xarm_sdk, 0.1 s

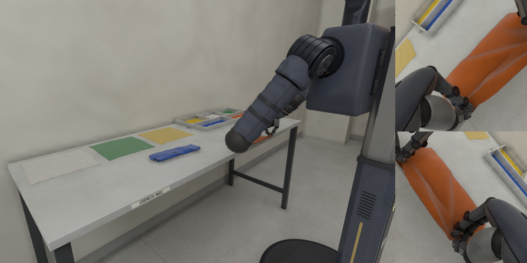R 416 -136 841, 0 0 -100, 89 46 0, 0, tips 15 42 123, 23 54 125, 5 53 124, -10 42 56, -22 42 51. L 412 45 841, 0 1 -100, -99 15 0, 0, tips 15 -40 125, 24 -45 124, 8 -50 126, -10 -42 56, -22 -41 51. Base. Camera -277 908 1211, 76 -58 -29, -61 -80 0
right.set_servo_cartesian([415.5, -136.5, 841.1, 179.9, 0.0, 117.2])
right.set_gripper_position(0)
right.move_thumb(15.0, 42.2, 122.6)
right.move_index(23.0, 53.7, 124.6)
right.move_middle(5.5, 53.0, 124.3)
right.move_ring(-10.5, 42.4, 56.2)
right.move_little(-21.9, 41.7, 51.1)
left.set_servo_cartesian([412.3, 45.1, 840.8, 179.9, 0.3, -98.8])
left.set_gripper_position(0)
left.move_thumb(15.4, -40.1, 124.9)
left.move_index(23.7, -45.4, 124.1)
left.move_middle(8.3, -49.7, 126.2)
left.move_ring(-9.7, -42.5, 55.9)
left.move_little(-21.7, -41.5, 51.0)
base.move(0.0, 0.0, 0.0)

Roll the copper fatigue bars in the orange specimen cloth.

right.move_thumb(17.0, 53.4, 118.0)
right.move_index(22.4, 47.8, 122.7)
right.move_middle(5.8, 47.8, 121.8)
right.move_ring(-10.2, 42.3, 56.2)
right.move_little(-21.4, 41.7, 50.9)
left.set_servo_cartesian([412.3, 44.9, 840.8, 179.8, 0.3, -98.8])
left.move_thumb(16.5, -59.8, 117.2)
left.move_index(21.2, -39.2, 121.6)
left.move_middle(5.7, -39.6, 120.8)
left.move_ring(-10.0, -42.2, 55.8)
left.move_little(-21.0, -41.1, 51.2)
